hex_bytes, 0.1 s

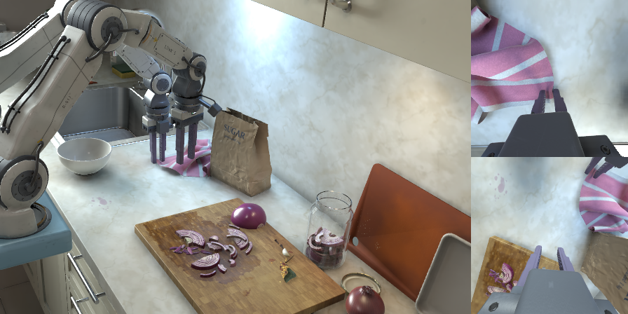R -77 652 1282, 0 100 0, 61 0 79, 32. L -171 767 1484, 2 100 1, -82 2 -56, 16. Camera 780, 4 45 89, 100 -8 0

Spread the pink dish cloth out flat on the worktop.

8008008008008008009987FA7F780480F7FB800D97
